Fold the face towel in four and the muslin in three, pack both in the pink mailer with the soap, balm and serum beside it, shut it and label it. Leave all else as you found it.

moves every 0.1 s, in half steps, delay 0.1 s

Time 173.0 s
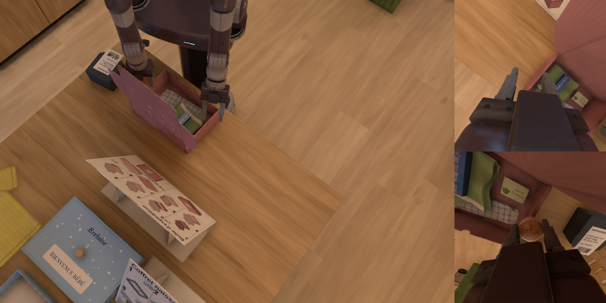C569 R427812444500600499400500504048e426686454 L495797399493587451401501516050e504684455

R570532493485468496500
R561540499485468496500
R549548503485468496500
R535556501487470496500
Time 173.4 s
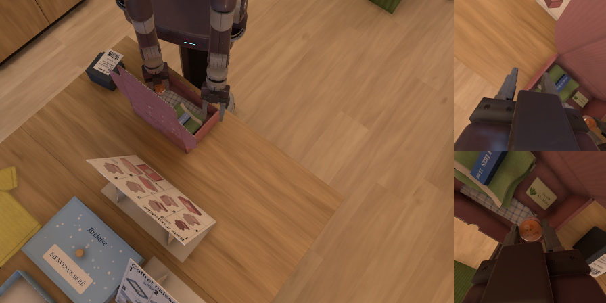C569 R443821442503599490402501478048e439693452 L495797399493587451401500516050e504684455

R520560501491476497500
R510554502494482499500
R506544501494486499500
R502530502
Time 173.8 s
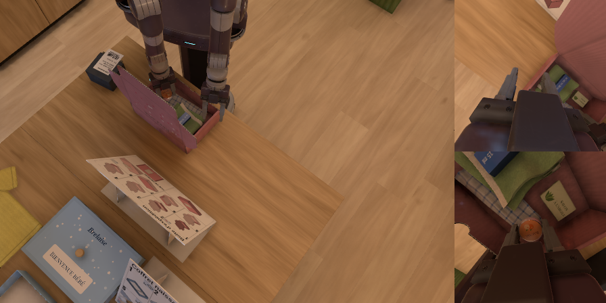C569 R447831442506599485407500463048e445705447 L495797399493587451401500516050e504684455

R500518502
R500514500500500500500
R500514500
R500510500
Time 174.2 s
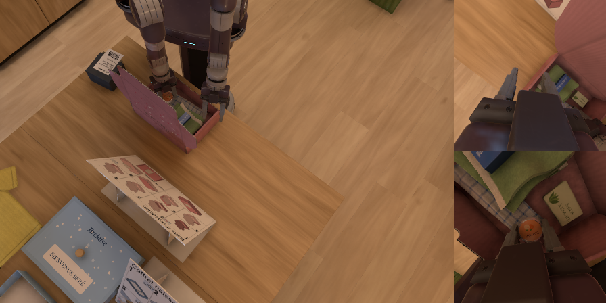C569 R447837442507599484408500460048e446711445 L495797399493587451401500516050e504684455

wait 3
R498498502
hold
R498498502500500500514
hold
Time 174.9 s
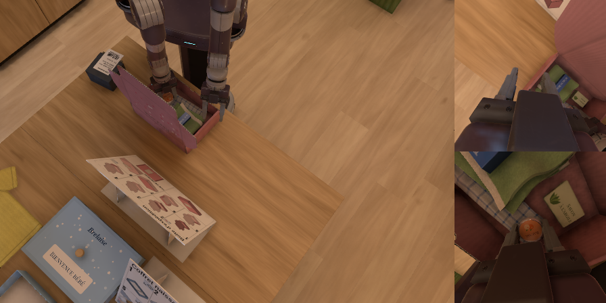C569 R448838442507599484408500460048e447712444 L495797399493587451401500516050e504684455

hold
hold
hold
hold
R500486502500502500500
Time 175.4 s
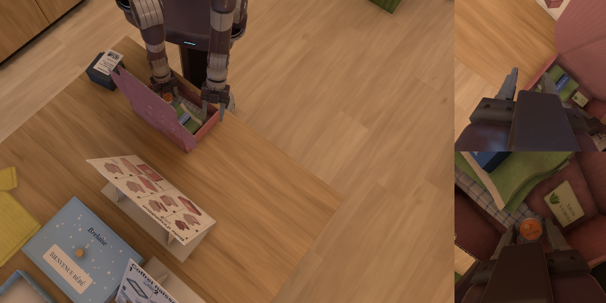C569 R447838442507599484408500460062e446712444 L495797399493587451401500516050e504684455

R500470502502504500500
R498454500504510501500
R498448498506518501503
R504454489508526499500
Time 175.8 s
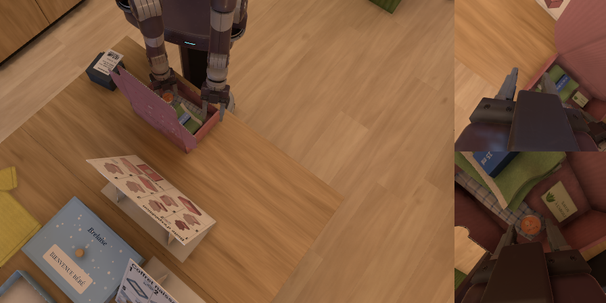C569 R447831442505599486406500466062e446706447 L495797399492587451401500516050e504684455

R509464482510532498495
R512474476510534500500
R516482473510534500495
R516486475508532501500e507492493 Le500500502
